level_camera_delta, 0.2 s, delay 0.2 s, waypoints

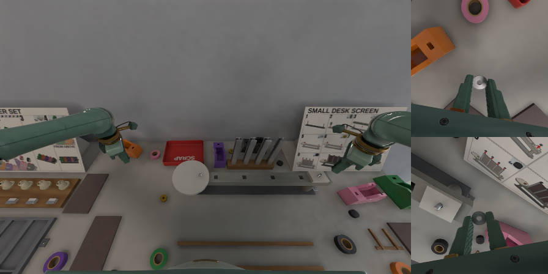R 496 454 267, 0 100 0, 72 0 70, 22. L -340 486 332, -1 100 1, 50 1 -86, 22. Base. Head 0 47. Camera 595, 0 73 68, 100 0 0

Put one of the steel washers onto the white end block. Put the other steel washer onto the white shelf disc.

R419486491499472501496 L594478477499517499496 B500499500
